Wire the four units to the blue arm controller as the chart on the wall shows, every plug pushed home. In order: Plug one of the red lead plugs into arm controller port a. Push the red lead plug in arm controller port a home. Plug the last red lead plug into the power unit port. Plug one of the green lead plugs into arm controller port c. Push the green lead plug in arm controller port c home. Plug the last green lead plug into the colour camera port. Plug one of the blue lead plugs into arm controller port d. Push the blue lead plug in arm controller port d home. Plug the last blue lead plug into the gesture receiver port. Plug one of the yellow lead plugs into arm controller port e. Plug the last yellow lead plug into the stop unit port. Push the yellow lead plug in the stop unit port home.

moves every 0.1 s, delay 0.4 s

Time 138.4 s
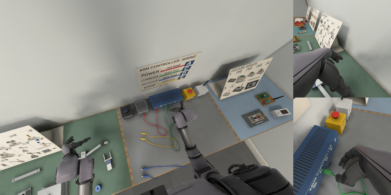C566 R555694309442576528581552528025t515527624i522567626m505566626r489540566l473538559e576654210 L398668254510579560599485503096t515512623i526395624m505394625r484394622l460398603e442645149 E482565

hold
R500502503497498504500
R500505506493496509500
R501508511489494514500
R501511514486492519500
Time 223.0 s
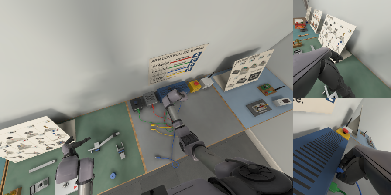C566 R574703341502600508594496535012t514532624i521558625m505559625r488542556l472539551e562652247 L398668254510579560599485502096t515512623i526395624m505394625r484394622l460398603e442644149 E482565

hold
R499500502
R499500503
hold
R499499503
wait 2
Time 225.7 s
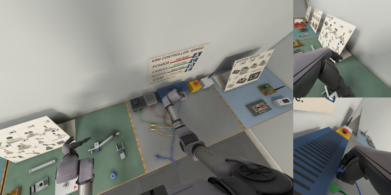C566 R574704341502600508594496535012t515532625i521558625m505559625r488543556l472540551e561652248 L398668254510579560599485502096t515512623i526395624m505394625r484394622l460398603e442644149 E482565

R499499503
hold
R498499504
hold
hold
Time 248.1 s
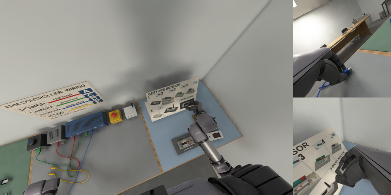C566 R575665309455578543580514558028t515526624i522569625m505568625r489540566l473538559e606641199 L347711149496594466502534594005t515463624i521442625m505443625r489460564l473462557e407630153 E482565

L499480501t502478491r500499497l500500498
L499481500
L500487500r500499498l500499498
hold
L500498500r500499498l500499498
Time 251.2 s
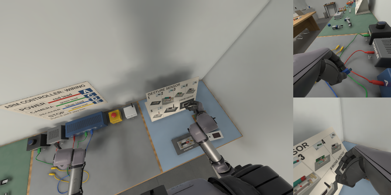C566 R575665309455578543580514558028t515526624i522569625m505568625r489540566l473538559e606641199 L370695232486593535564482575003t514461624i521443625m505443625r488457556l472460551e427645160 E482565

B497499493
B491496481
B483492466
B477489452
B471487441
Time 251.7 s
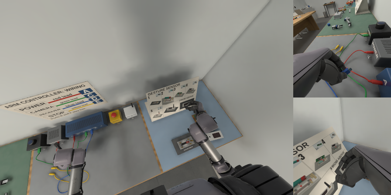C566 R575665309455578543580514558028t515526624i522569625m505568625r489540566l473538559e606641198 L370695232486593535564481575003t515462624i521443625m505444625r488457556l472460550e427644159 E482565

B468485434
B465484427
B463484423
B462484424
B464484426
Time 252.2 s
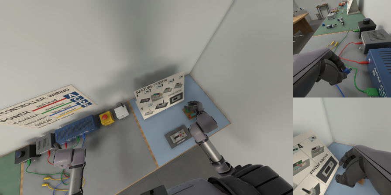C566 R575665309455578543580514558028t515526624i522569625m505568625r489540566l473538559e606641199 L370696232486593535564481575003t515462624i521443625m505444625r488457556l472460550e427644159 E482565

B467485432
B470487438
B476489450
B482492462
B489495476
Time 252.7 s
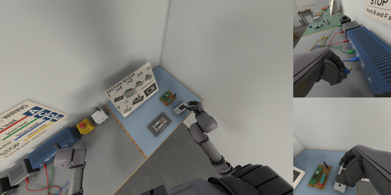C566 R575665309455578543580514558028t515526624i522569625m505568625r489540566l473538559e606641199 L370696232486593535564481575003t515462624i521443625m505444625r488457556l472460550e427645160 E482565

B496498490
hold
hold
hold
hold
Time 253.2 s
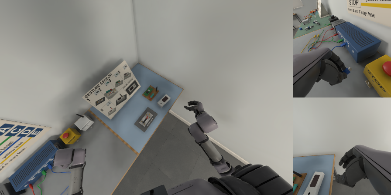C566 R575665309455578543580514558028t515526624i522569625m505568625r489540566l473538559e606641199 L370696232486593535564481575003t515462624i521443625m505444625r488457556l472460550e427644160 E482565

hold
hold
L506500505501497502500
L513501512503494505500
L525503524506489510500
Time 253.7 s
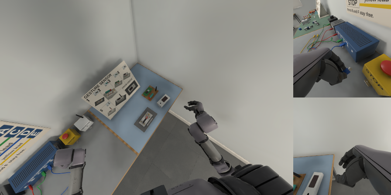C566 R575665309455578543580514558028t515526624i522569625m505568625r489540566l473538559e606641199 L370695232486593535564481575003t515462624i521443625m505444625r488457556l472460550e427644159 E482565

L534503533509485511500
L538504537513489503500
L535504536516495494500
L525504528517502485500
L519504522517507480500
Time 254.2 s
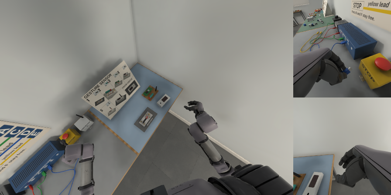C566 R575665309455578543580514558028t515526624i522569625m505568625r489540566l473538559e606641199 L377696239473588538557482580003t515462624i521443625m505444625r488457556l472460550e438650166 E482565

L514504517516511478500
L513504515515512477500
L512505515515513477500
L511504514514512478500
L509503510511510482500
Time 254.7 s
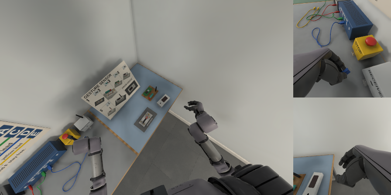C566 R575665309455578543580514558028t515526624i522569625m505568625r489540566l473538559e606641199 L392698256489578561548450572003t515462624i521443625m505444625r488457556l472460550e450654174 E482565

L506502507508507487500t506461477m500521487
L504501503
L501500501501502498500
hold
hold
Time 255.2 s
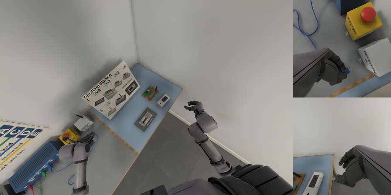C566 R575665309455578543580514558028t515526624i522569625m505568625r489540566l473538559e606641199 L399699264527559576536421549003t515462624i521443625m505444625r488457556l472460550e432648165 E482565

L497502501502502497500
L494505503505503494500
L488508505509506489500
L484511507513507485500
L481512509514508484500
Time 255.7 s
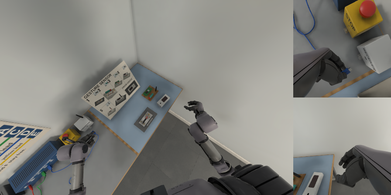C566 R575665309455578543580514558028t515526624i522569625m505568625r489540566l473538559e606641199 L400699264531556577534418546003t515462624i521443625m505444625r488457556l472460550e429647164 E482565

L480511509514507485500
L483506509509505490500
L487503508504502496500
L493501505501501499500
hold
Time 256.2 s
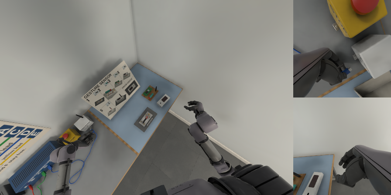C566 R575665309455578543580514558028t515526624i522569625m505568625r489540566l473538559e606641199 L393704269552527581515404523003t515462624i521443625m505444625r488457556l472460550e413640167 E482565

hold
hold
L498500502501499502500
L496500505502498504500
L494500505502498503500
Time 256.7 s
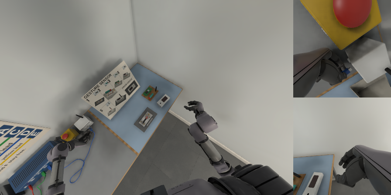C566 R575665309455578543580514558028t515526624i522569625m505568625r489540566l473538559e606641199 L389705271555522581512402519003t515462624i521443625m505444625r488457556l472460550e411639172 E482565

L494500505
L494499504
L495499504
L496498504
L495497505
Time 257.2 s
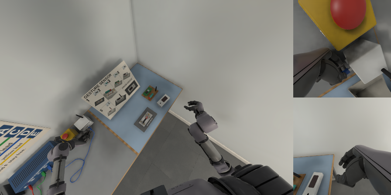C566 R575665309455578543580514558028t515526624i522569625m505568625r489540566l473538559e606641199 L387705272552522582515403517003t515462624i521443625m505444625r488457556l472460550e411640172 E482565

hold
hold
hold
L495497505501499501500
L494496507501498501500
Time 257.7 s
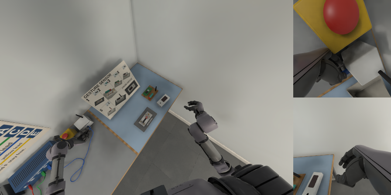C566 R575665309455578543580514558028t515526624i522569625m505568625r489540566l473538559e606641199 L385704274553523582515403517003t514462624i521443625m505444625r488457556l472460550e410640175 E482565

L493495509501497501500
L491494510501497501500t508462478i498523489m500521488
L491493510
L490492510t508460477i498521490
hold
hold
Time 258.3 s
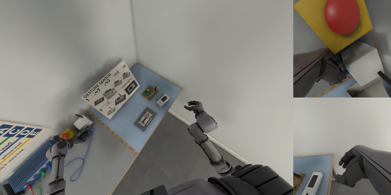C566 R575665309455579543580514558028t515526624i522569625m505568625r489540566l473538559e606641199 L385705274551523583514403518003t513461624i521443625m505443625r488457556l472460550e410640175 E482565

L491495509
L490496509
hold
L492495508501499502500
hold
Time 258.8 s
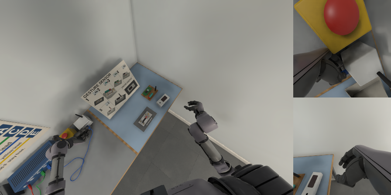C566 R575665309455579543580514558028t515526624i522569625m505568625r489540566l473538559e606641200 L385704274550523583514403519003t513461623i521442625m505443625r488457556l472460550e410640176 E482565

hold
L497497504t506469484i499517493m500517491
L499499502500500500500t502489496i500506498m500506497
L499499502t499500500i500499500m500500501
L499499501t500501500m500499500
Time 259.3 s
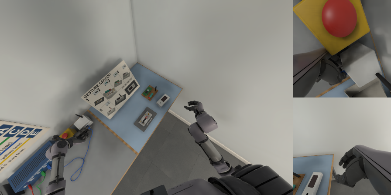C566 R575665309455578543580514558028t515526624i522569625m505568625r489540566l473538559e606641199 L384704275550523584514403518003t513461623i521442625m505443625r488457556l472460550e410640176 E482565

L496497496i500499500
L494496490499499501500t500501500m500500499
L494492483496497506500t500503500i500498500m500499499
L500488481492495511500t500507500i501495499m500495498r500501503l500501503
L510487485487492517500t501509500i501493499m500493499r500502506l500501504
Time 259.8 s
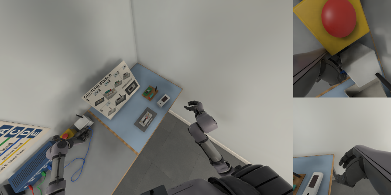C566 R575665309455578543580514558028t515526624i522569625m505568625r489540566l473538559e606641199 L384704274550523583514403519008t513463624i522440626m505441627r488457556l472460550e411640175 E482565

L517486491483490523500i500495500r500503507l500501505
L519485495482488526500t501504501i500498501r500501505l500501505
L520484496482487528500t501502501r500500504l500501504
L520485496482487527500i500501500l500501504
L519488497482487525500t501500500r500500502
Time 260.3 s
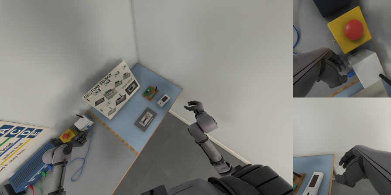C566 R575665309455578543580514558028t515526624i522569625m505568625r489540566l473538559e606641199 L384700266536544582530411534020t514470624i522434625m505435625r488459560l473461553e412638165 E482565

L516491498485489520500
L512494499490493514500
L506497499494496507500
hold
hold
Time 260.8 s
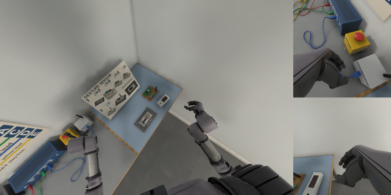C566 R575665309455578543580514558028t515526624i522569625m505568625r489540566l473538559e606641199 L392694263491575565553448567024t515473625i522434625m505433625r489460566l473462559e445654176 E482565

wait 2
Rt500496501i500504501m500497498
Rt500486502i502516502m500485488
Rt500473501i503528501m500479472
Rt500468498i503530498m500481460
Rt500475497i502521497m500490467
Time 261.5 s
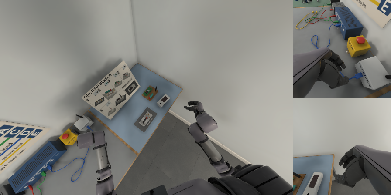C566 R575665309455578543580514558028t515526624i522569625m505568625r489540566l473538559e606641199 L394692262481579559553458573024t515473624i522434625m505433625r489460566l473462560e456655183 E482565

Rm500496480
hold
Rm500499494
Rm500500496 L500499500500501501500
L500496498500504502500
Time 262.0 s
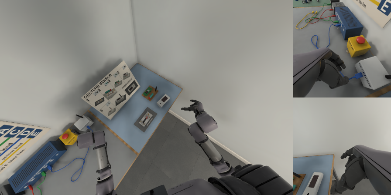C566 R575665309455578543580514558065t515493624i526601626m505545585r489540566l473538559e606641199 L394693263481579559553458573024t515473624i522434625m505433625r489460566l473462560e456655183 E482565

L501491496500509503500
L502484492500515506500
L503478490500521508500
L504474489500525509500
L503472489500526510500
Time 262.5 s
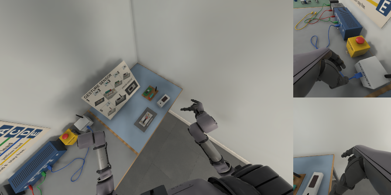C566 R575665309455578543580514558071t515488623i526605625m505543575r489540566l473538559e606641199 L394692262482578559556458572024t515473624i522434625m505433625r489460566l473462560e457655182 E482565

L503473489500525510500
L503472488500526510500
L503473489500525510500
L503474490500524509500
L503479492500520507500
